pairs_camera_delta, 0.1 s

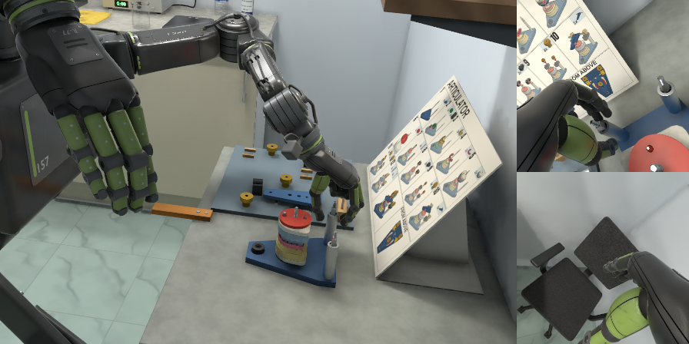R -146 -4 524, -7 87 49, 73 38 -57, 96, tips 15 -12 123, 21 106 124, 4 106 125, -13 107 122, -28 104 102. L 140 83 1021, -5 88 47, -99 -10 8, 29, tips 15 -25 125, 24 -69 126, 7 -69 126, -10 -41 66, -21 -39 59. Base. Camera 645, 7 -87 -49

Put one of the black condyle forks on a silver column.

R: position x=+0 y=+0 z=+0 | L: position x=+0 y=-10 z=-6 grip=+1 thumb thumb_x=+0 thumb_y=+1 thumb_z=+0 index index_x=+0 index_y=-1 index_z=+0 middle middle_x=+0 middle_y=+0 middle_z=+0 ring ring_x=+0 ring_y=+0 ring_z=-1 little little_x=+0 little_y=-1 little_z=+0 | base forward=+0 left=+0 turn_left=+0.0
